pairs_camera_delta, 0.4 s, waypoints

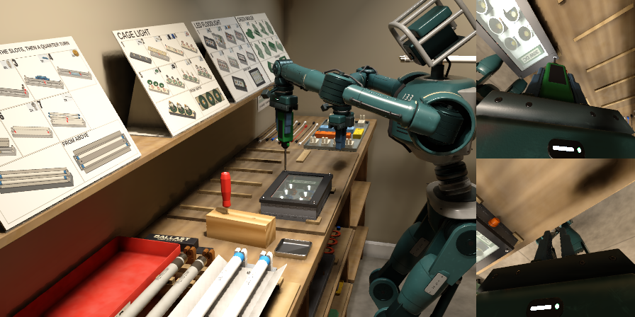R 382 -49 2003, 2 96 28, 63 -23 74, 17. L 157 -104 1873, 2 96 28, -47 -24 85, 42. Base. Camera 675, -2 -96 -29

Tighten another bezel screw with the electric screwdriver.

R: position x=+0 y=+0 z=+0 rotation rx=+0.0 ry=+0.0 rz=-0.1 | L: position x=+0 y=-8 z=-3 rotation rx=-0.1 ry=-2.4 rz=-0.7 grip=-10 | base forward=+0 left=+0 turn_left=+0.0
